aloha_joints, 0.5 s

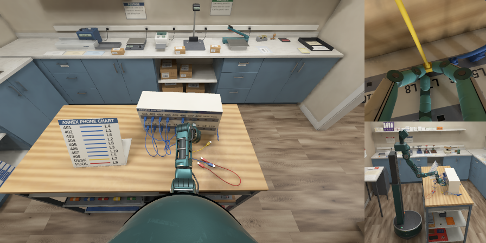R joints 1 23 79 -25 -85 -35, 643 -56 77, 75 1 -67, 48 69 55, 13, tips 0 -8 153, 18 11 154, -14 8 152. Torso joints 816. Base. Head 0 50. Camera 103 0 807, 65 0 -76, 0 -100 0
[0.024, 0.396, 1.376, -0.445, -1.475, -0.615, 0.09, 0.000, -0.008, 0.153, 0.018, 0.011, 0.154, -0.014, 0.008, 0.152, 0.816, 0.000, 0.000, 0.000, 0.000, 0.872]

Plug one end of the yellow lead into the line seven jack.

[0.023, 0.389, 1.385, -0.446, -1.470, -0.609, 0.00, 0.000, 0.001, 0.148, 0.002, 0.001, 0.147, -0.014, 0.008, 0.152, 0.816, 0.000, 0.000, 0.000, 0.001, 0.872]
